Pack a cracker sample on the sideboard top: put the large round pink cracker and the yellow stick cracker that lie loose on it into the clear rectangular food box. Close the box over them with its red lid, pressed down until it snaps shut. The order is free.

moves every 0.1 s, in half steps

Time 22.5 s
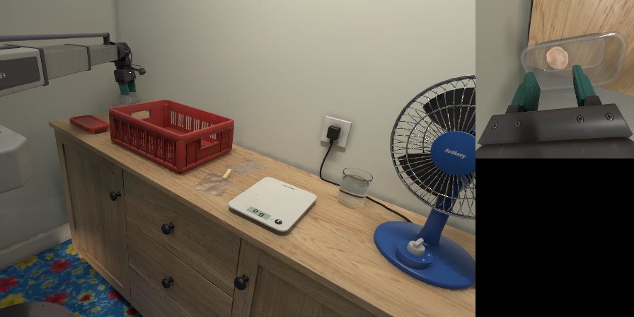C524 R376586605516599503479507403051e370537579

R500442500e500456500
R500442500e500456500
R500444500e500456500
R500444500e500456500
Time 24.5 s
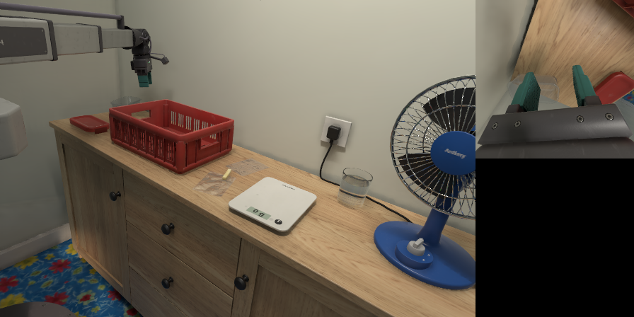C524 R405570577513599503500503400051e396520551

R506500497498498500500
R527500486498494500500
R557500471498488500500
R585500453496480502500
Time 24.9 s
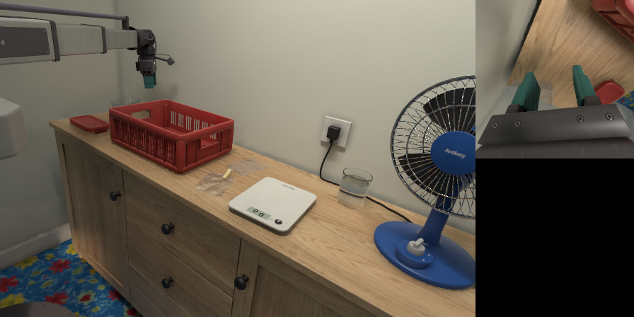C524 R413570572513599503507502400051e401520549

R610500434494472501500
R634500414494466501500
R650500393494460503500
R658500372494456503500
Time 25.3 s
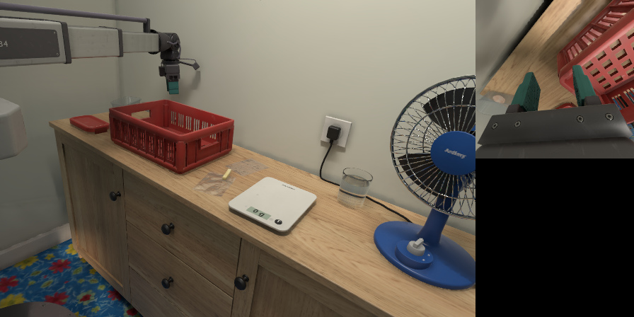C524 R442570552510600502533498406051e425520533

R660500352494454503500
R658500336494450503500
R647500325494448503500
R633500317496448504500
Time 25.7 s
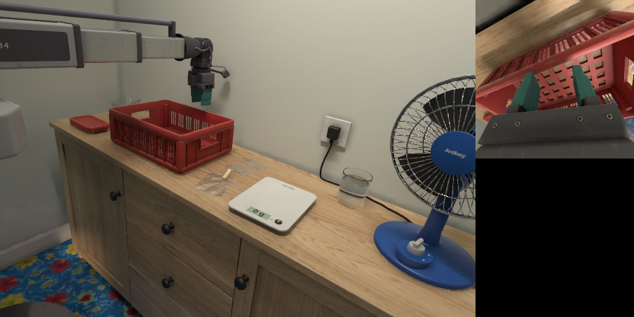C524 R475570516506600501566497425051e454520504

R615500314496448504500
R597500316498452504500
R576500328498456504500
R559500343498460502500
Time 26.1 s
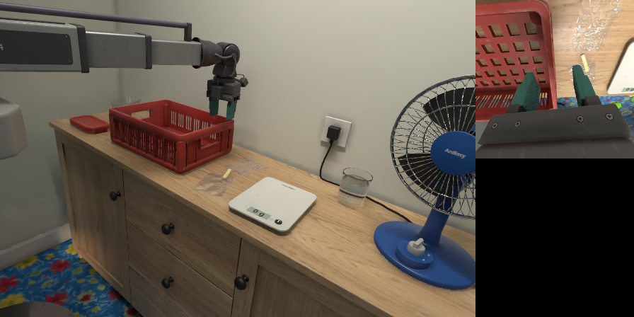C524 R493570482502600502586499449051e472520470

R545500363498464502500
R533500384500470502500
R520500411500476502500
R511500443498484500500
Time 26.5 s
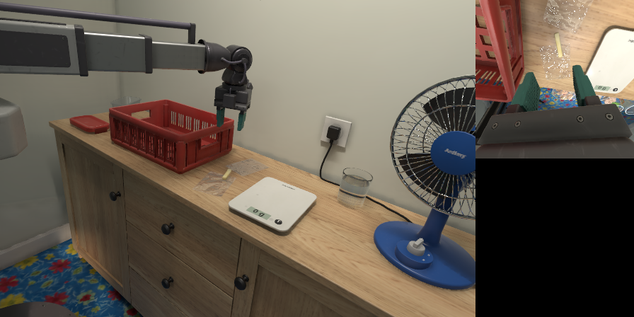C524 R501570456500600503596501471051e478520448

R507500470
R503500490
R500500498500500500500
hold
hold
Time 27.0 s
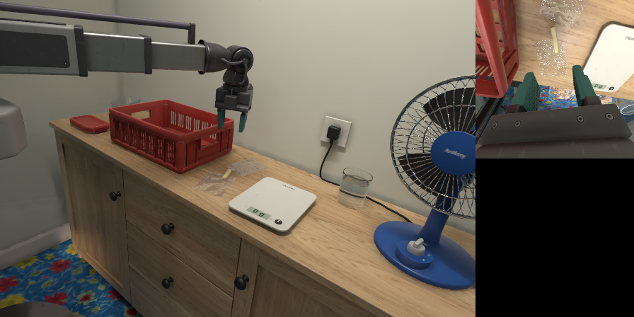C524 R501570454500600503596501473051e479520445

R500502500
R500510500e500510502
R500524500e500524500
R500540502e500538500
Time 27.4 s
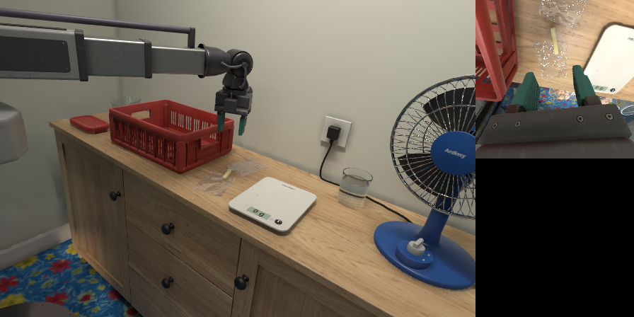C524 R501574454500600502596501473051e479522445

R500552502e500544500
R500558500e500546500
R500558500e500546500
R500558500e500544500
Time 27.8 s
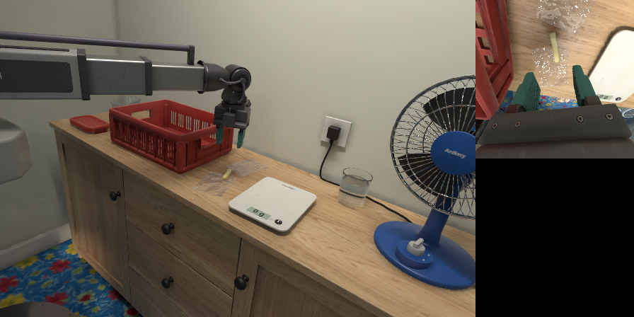C524 R501584454500600502596501473051e479532445

R500558500e500544500
R500556500e500544500
R500558500e500544500
R500558500e500544500
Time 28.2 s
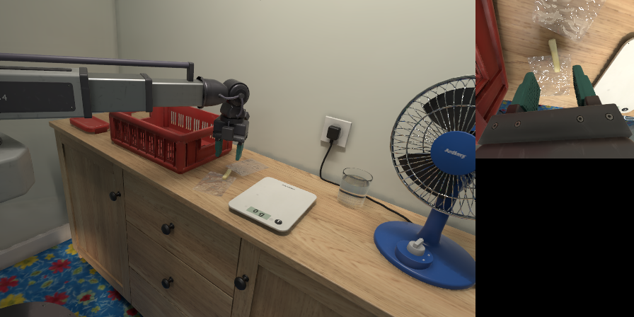C524 R501594454500600502596501473051e479542445

R500552500e500546500
R500540500e500540500
R500520500e500520500
hold
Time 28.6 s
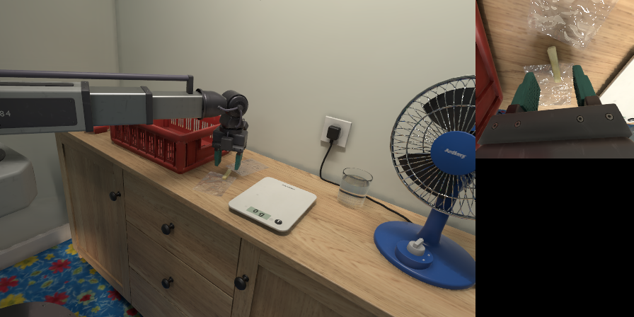C524 R501600454500600502596501473051e479550445

hold
R502500502500500500482
R504500504
hold
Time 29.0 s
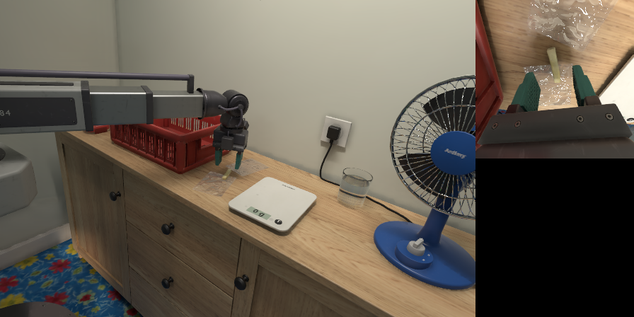C524 R502600454500600502596501473046e479550445

hold
hold
hold
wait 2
R500506500
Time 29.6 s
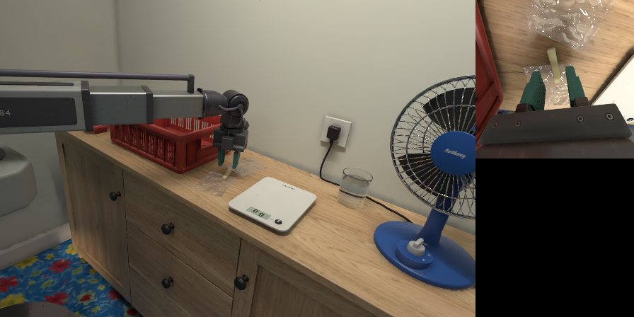C524 R502600454500600502596501473033e479550445

R500518500e500518500
R500534500e500532500
R500540500e500540500
R500536500e500536500
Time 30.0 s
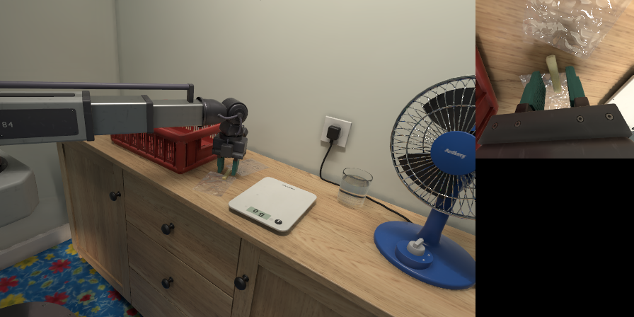C524 R502606454500600502596501473033e479556445

R500522500e500522500
hold
hold
R500498500
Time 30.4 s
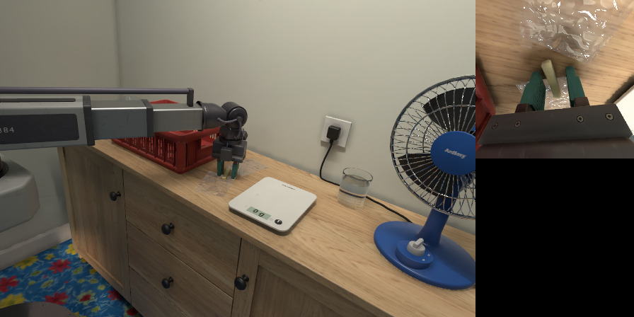C524 R502609454500600502596501473033e479558445

hold
R500500500500500500475
hold
hold
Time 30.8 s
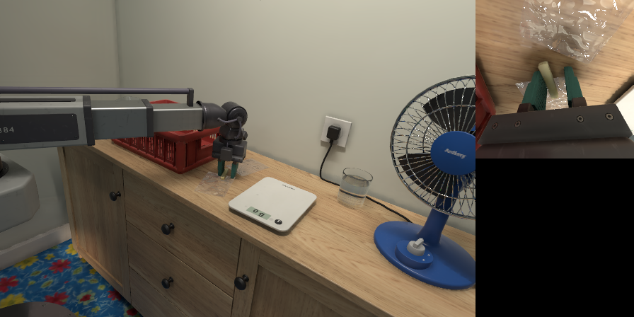C524 R502609454500600502596501473025e479558445

hold
hold
hold
hold
R500500500500500500497
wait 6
R500498500
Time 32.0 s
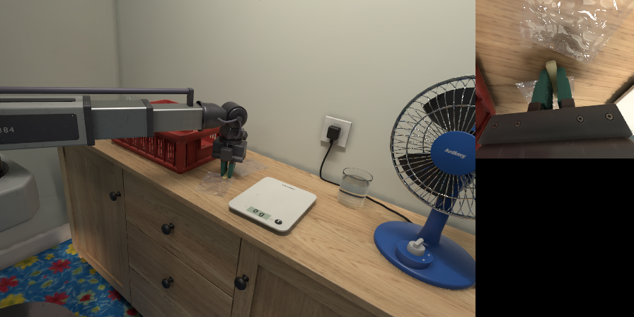C524 R502609454500600502596501473010e479558445

R500490500e500490500
R500478500e500478500
R500464500e500466500
R500452500e500458500
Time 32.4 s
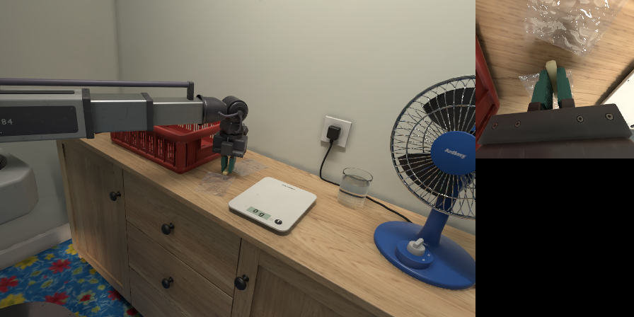C524 R502604454500600502596501473010e479554445

R500442500e500454500
R500442500e500454500
R500442500e500454500
R500440500e500456500
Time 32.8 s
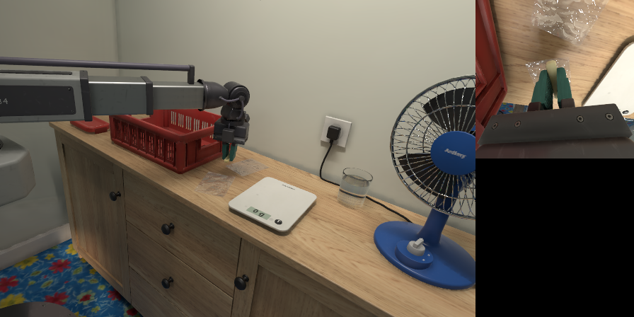C524 R502593454500600502596501473010e479544445

R500442500e500456500
R500442500e500456500
R500442500e500456500
R500442500e500456500
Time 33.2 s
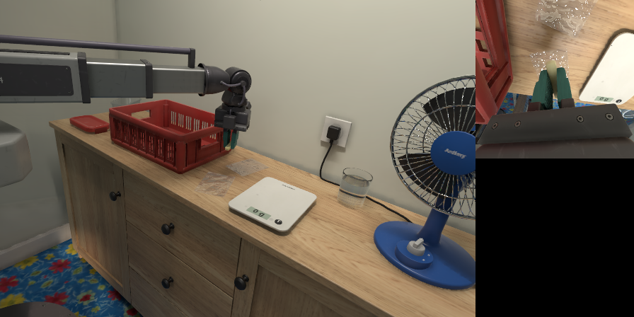C524 R502584454500600502596501473010e479534445

R500442500e500456500
R500442500e500456500
R500446500e500456500
R500454500e500454500
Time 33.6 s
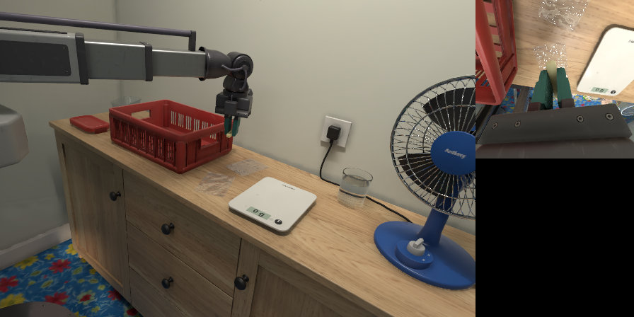C524 R502573454500600502596501473010e479524445

R500468500e500468500
R500486500
hold
hold
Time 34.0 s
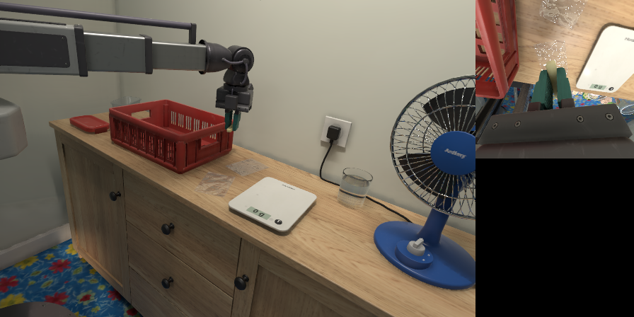C524 R502570454500600502596501473010e479520445

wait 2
R500498502
R497498516
R492500541
R485502571500498500500
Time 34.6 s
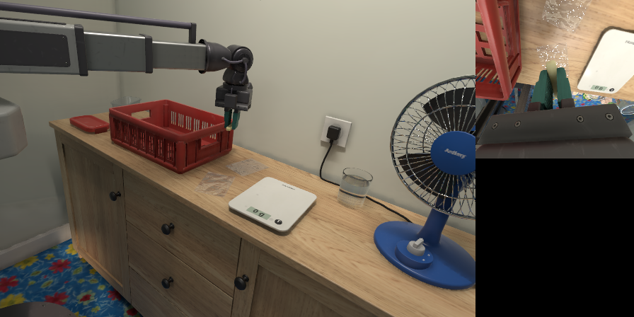C524 R501570458500600502596501473010e479520449

R475500598
R462500625
R448500652
R432500673500498500500
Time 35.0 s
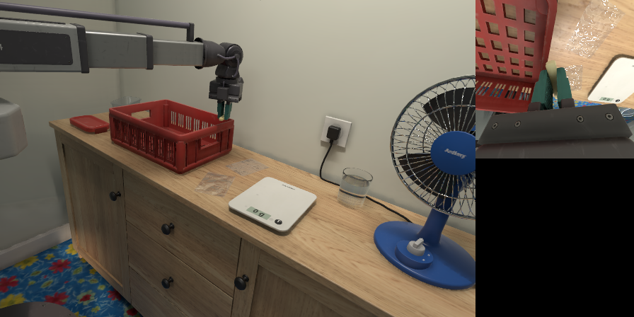C524 R494570484500600502596500473010e473520471

R411500685
R386500696502498500500
R363500698502498500500
R341500698
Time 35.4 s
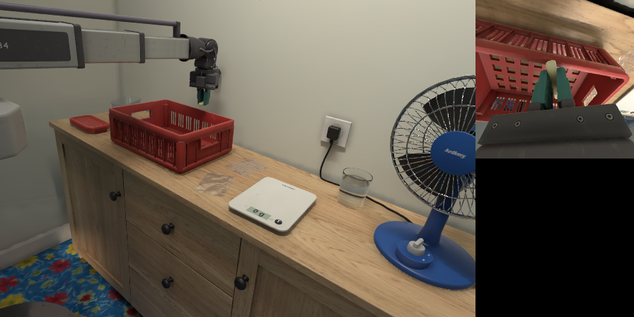C524 R475570519500600502597500475010e455520507

R324500691502498502500
R309500675502496502500
R299500660
R297500638502498500500
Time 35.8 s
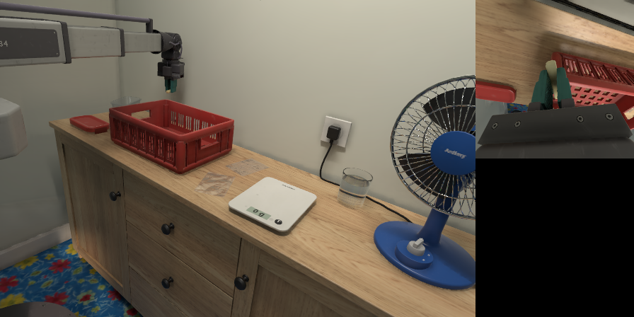C524 R432570562500600501597500477010e422520541

R300500618
R313500595502498502500
R330500575
R356500555
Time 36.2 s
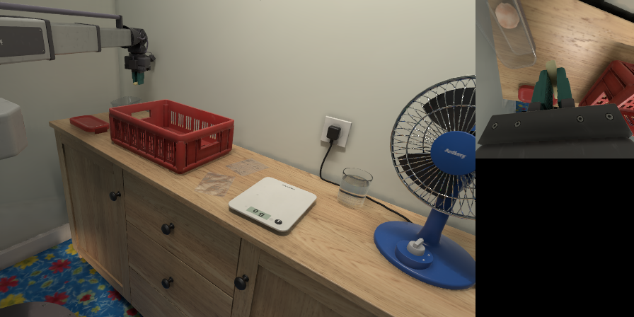C524 R396570582500600502597500477010e388520560

R388500538
R426500523
R461500512
R486500505
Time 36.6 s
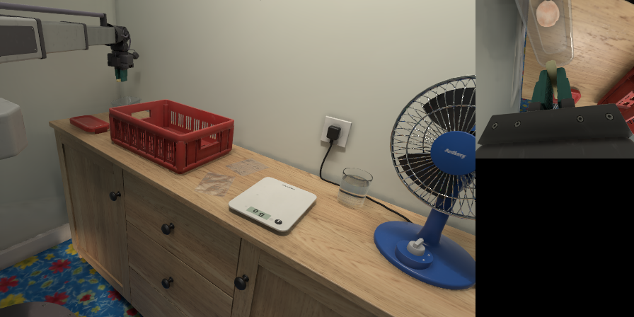C524 R375570589500600502597500478010e373520566

hold
hold
hold
R502504500
R500516500e500516500
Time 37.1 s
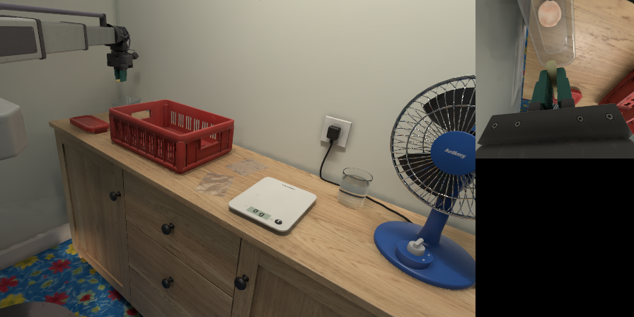C524 R375571589500600502597501478010e373520566

R500530500e500530500
R500544500e500540500
R500554500e500544500
R500560500e500546500
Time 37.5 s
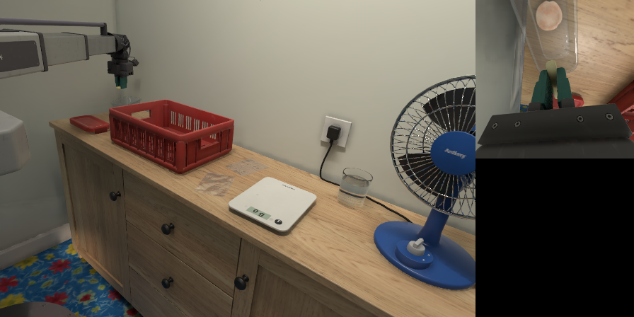C524 R375580589500600502597501478010e373528566

R500560500e500546500
R500558500e500544500
R500558500e500544500
R500560500e500546500
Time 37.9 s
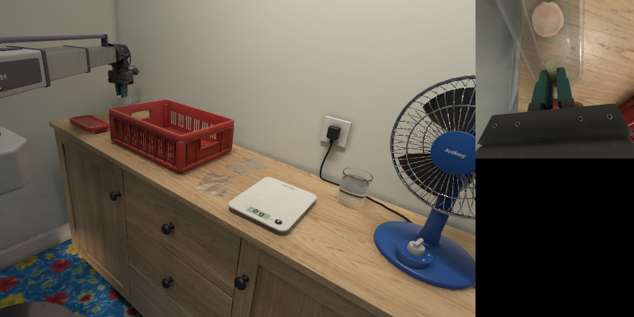C524 R375590589500600502597501478010e373538566

R500558500e500544500
R500560500e500544500
R500556500e500544500
R500556500e500544500
